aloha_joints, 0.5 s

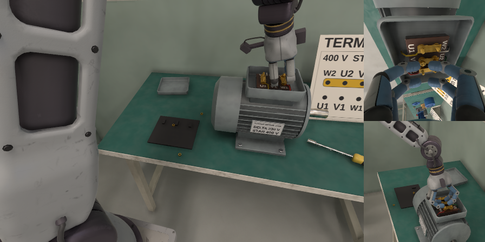R joints 31 19 102 -14 39 -22, 807 -345 236, 21 -30 -93, 98 3 21, 14, tips 19 -14 131, 18 15 131, -18 14 130, -18 -14 131. Torso joints 305. Base. Camera 275 -215 535, 70 23 -68, 25 -96 -7
[0.547, 0.336, 1.788, -0.236, 0.688, -0.385, 0.11, 0.019, -0.014, 0.131, 0.018, 0.015, 0.131, -0.018, 0.014, 0.130, -0.018, -0.014, 0.131, 0.305, 0.000, 0.000, 0.000]

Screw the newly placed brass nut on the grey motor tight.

[0.655, 0.348, 1.772, 0.247, 0.683, -1.558, 0.10, 0.019, -0.014, 0.131, 0.018, 0.014, 0.130, -0.018, 0.014, 0.130, -0.018, -0.014, 0.131, 0.305, 0.000, 0.000, 0.000]
